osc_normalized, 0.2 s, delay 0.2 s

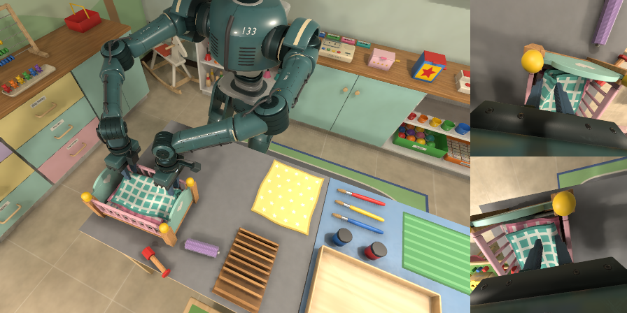R 589 -128 117, 11 1 -99, -98 -17 -11, 25. L 560 38 116, 11 2 -99, 98 17 11, 24. Base. Camera 806 393 846, -52 -27 -81, -50 86 4

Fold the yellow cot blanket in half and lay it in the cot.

[-0.020, -0.006, 0.131, 0.000, 0.009, -0.001, 0.41, -0.017, -0.005, 0.125, 0.001, -0.007, -0.001, 0.41, 0.000, 0.000, 0.000]
